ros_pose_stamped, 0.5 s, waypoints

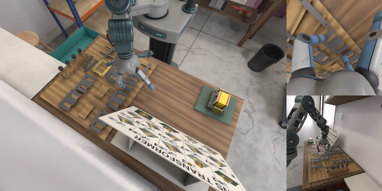R 486 99 63, 0 0 -100, 100 -1 0, 83, tips 0 -51 158, 125 0 138, 0 51 157, -124 0 138. Base. Camera 758 335 617, -37 -21 -91, -51 86 1
pose: {position: {x: 0.4860, y: 0.0993, z: 0.0627}, orientation: {x: -0.710, y: -0.705, z: -0.001, w: 0.002}}
gripper: {position: 0.0831}
thumb: {thumb_x: 0.0000, thumb_y: -0.0512, thumb_z: 0.1577}
index: {index_x: 0.1245, index_y: 0.0000, index_z: 0.1376}
middle: {middle_x: 0.0000, middle_y: 0.0509, middle_z: 0.1574}
ring: {ring_x: -0.1243, ring_y: 0.0000, ring_z: 0.1378}
base: {forward: 0.0000, left: 0.0000, turn_left: 0.000}

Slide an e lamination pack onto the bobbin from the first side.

pose: {position: {x: 0.4846, y: 0.0984, z: 0.0380}, orientation: {x: -0.713, y: -0.701, z: -0.001, w: 0.002}}
thumb: {thumb_x: 0.0000, thumb_y: -0.0515, thumb_z: 0.1569}
middle: {middle_x: 0.0000, middle_y: 0.0509, middle_z: 0.1570}
ring: {ring_x: -0.1242, ring_y: 0.0000, ring_z: 0.1379}
base: {forward: -0.0001, left: 0.0000, turn_left: 0.000}
